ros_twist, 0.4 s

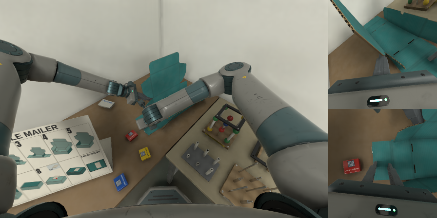R 515 79 18, 39 19 -90, 44 -90 0, 41. L 692 65 63, 28 -73 -62, -96 -18 -22, 0. Base. Head -2 50. Camera 129 -3 627, 64 -2 -77, -4 -100 0

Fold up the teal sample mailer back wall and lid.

right_twist: {linear: {x: 0.000, y: 0.000, z: 0.000}, angular: {x: 0.00, y: 0.00, z: 0.00}}
right_gripper: {position: 0.041}
left_twist: {linear: {x: -0.030, y: -0.025, z: -0.003}, angular: {x: 0.18, y: -0.05, z: -0.01}}
left_gripper: {position: 0.000}
cmd_vel: {linear: {x: 0.000, y: 0.000}, angular: {z: 0.000}}
head: {pan: 0.00, tilt: 0.00}
